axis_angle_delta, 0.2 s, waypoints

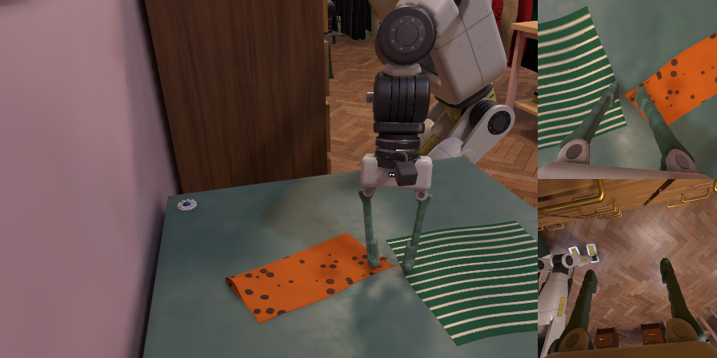R 182 -528 885, -2 0 -100, 0 -100 0, 124. L 401 756 901, 10 23 -97, 90 -43 0, 34. Camera 629 1288 1337, -8 -89 -45, -99 13 -8

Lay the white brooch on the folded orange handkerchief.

right position: 0.0 0.0 0.0; rotation: 0.81 -0.59 -0.06 0.4
left position: 0.9 -0.7 4.1; rotation: 0.62 0.15 -0.77 0.4; gripper: 4.2
